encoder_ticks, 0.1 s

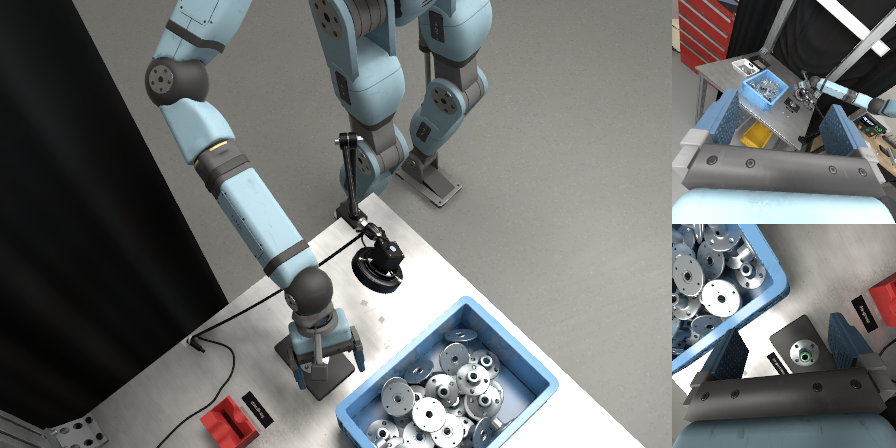R joints 7 54 -19 72 44 -45 -152, 546 -697 136, 44 -19 -88, -41 -91 -1, 94. L joints 61 49 -81 118 17 -1 -110, 538 66 498, 39 -92 -7, -86 -39 35, 94. Torso joints 563. Camera 847 -859 1257, -40 28 -88, 65 76 -5
2122,2657,1837,2865,2545,1541,314,94,2740,2604,1122,3390,2238,2032,802,94,563

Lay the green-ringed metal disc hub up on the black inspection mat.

2128,2658,1835,2865,2546,1537,313,94,2740,2604,1122,3391,2238,2031,802,94,563
